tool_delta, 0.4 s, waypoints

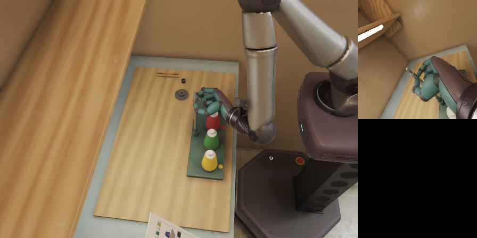R 7 743 552, -94 31 13, 14 0 99, 2, tips 17 34 106, 19 56 107, 7 45 62, -10 43 56, -22 42 51. Base. Camera 1758, -4 83 55, 100 5 0

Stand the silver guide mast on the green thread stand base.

R479499504500500500498t501505498i501494496m500500500r500499500l501499500 B500500500
